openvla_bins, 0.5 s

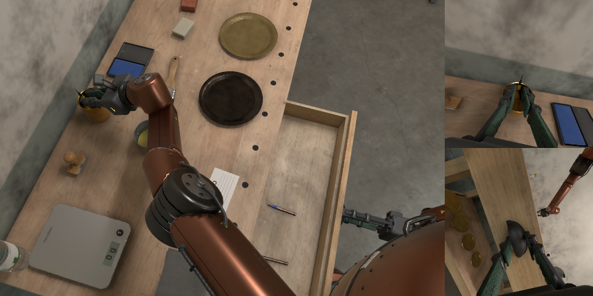R 373 205 1084, -96 -26 10, 2 -41 -91, 32. L -374 -143 1006, -78 -4 63, 36 -84 40, 18. Camera 1113, 2 -41 -91

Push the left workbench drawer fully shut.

128 128 128 128 128 128 0 145 124 104 128 128 128 54
